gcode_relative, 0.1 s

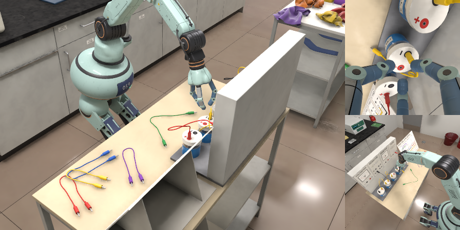R 581 -233 161, 32 -11 -94, 91 -23 34, 28, tips 0 -22 147, 19 11 147, -20 12 147. Base. Camera 1003 -1303 984, -37 70 -61, 88 48 2

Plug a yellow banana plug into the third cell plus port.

G91 G1 X-9.9 Y-2.6 Z0.9 A-0.4 B0.3 C2.6 S28.3
